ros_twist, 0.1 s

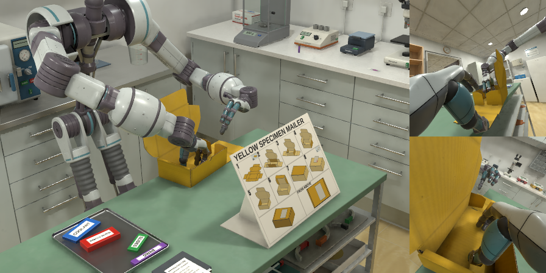R 616 -26 905, -18 1 -98, -13 99 4, 70, tips 21 12 153, 30 103 155, 6 103 155. L 523 262 954, 11 -81 -58, -51 45 -73, 86, tips 21 -5 153, 30 -110 155, 6 -112 154. Base. Camera 1962 -1328 1905, -63 65 -42, 72 69 -2

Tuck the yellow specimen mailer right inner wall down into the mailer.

right_twist: {linear: {x: 0.000, y: 0.000, z: 0.000}, angular: {x: 0.00, y: 0.00, z: 0.00}}
right_gripper: {position: 0.074}
right_thumb: {thumb_x: 0.000, thumb_y: 0.000, thumb_z: 0.000}
right_index: {index_x: 0.000, index_y: 0.000, index_z: 0.000}
right_middle: {middle_x: 0.000, middle_y: 0.000, middle_z: 0.000}
left_twist: {linear: {x: -0.013, y: 0.009, z: -0.036}, angular: {x: 0.15, y: -0.45, z: -0.23}}
left_gripper: {position: 0.077}
left_thumb: {thumb_x: 0.000, thumb_y: -0.009, thumb_z: 0.000}
left_index: {index_x: 0.000, index_y: 0.015, index_z: 0.000}
left_middle: {middle_x: 0.000, middle_y: 0.016, middle_z: 0.000}
cmd_vel: {linear: {x: 0.000, y: 0.000}, angular: {z: 0.00}}
